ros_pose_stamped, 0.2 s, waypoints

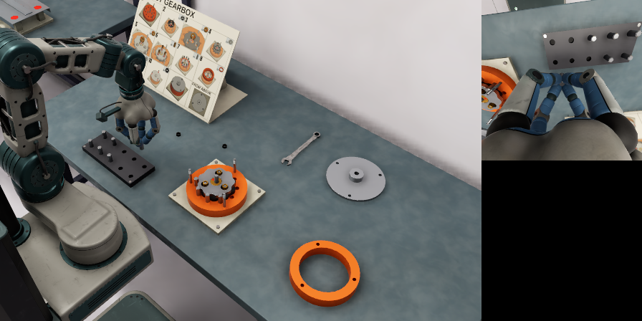R 346 163 969, 0 1 -100, 77 63 0, 7, tips 0 -13 157, 13 0 157, 0 13 157, -13 0 158. Base. Camera -242 -740 1966, 52 46 -72, 67 -74 0
pose: {position: {x: 0.3464, y: 0.1632, z: 0.9691}, orientation: {x: -0.428, y: -0.904, z: -0.003, w: 0.003}}
gripper: {position: 0.0070}
thumb: {thumb_x: 0.0000, thumb_y: -0.0127, thumb_z: 0.1569}
index: {index_x: 0.0133, index_y: 0.0000, index_z: 0.1575}
middle: {middle_x: 0.0000, middle_y: 0.0133, middle_z: 0.1572}
ring: {ring_x: -0.0125, ring_y: 0.0000, ring_z: 0.1578}
base: {forward: 0.0000, left: 0.0000, turn_left: 0.000}

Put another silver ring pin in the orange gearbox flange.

pose: {position: {x: 0.3583, y: 0.1042, z: 0.9852}, orientation: {x: -0.418, y: -0.908, z: -0.001, w: -0.002}}
gripper: {position: 0.0000}
thumb: {thumb_x: 0.0000, thumb_y: -0.0060, thumb_z: 0.1539}
index: {index_x: 0.0016, index_y: 0.0000, index_z: 0.1514}
middle: {middle_x: 0.0000, middle_y: 0.0017, middle_z: 0.1513}
ring: {ring_x: -0.0008, ring_y: 0.0000, ring_z: 0.1516}
base: {forward: 0.0001, left: 0.0000, turn_left: 0.000}
